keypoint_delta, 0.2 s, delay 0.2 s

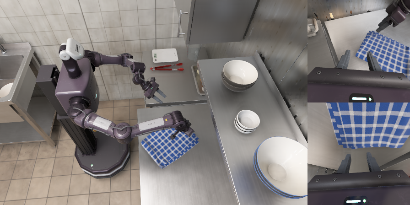R 197 1217 659, 30 91 30, -70 0 71, 41. L 41 1139 856, 75 56 -35, -43 0 -90, 44. Camera 2172, -1 81 59, 100 2 0

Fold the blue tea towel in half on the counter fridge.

R500539500 L500539500500499500500499500
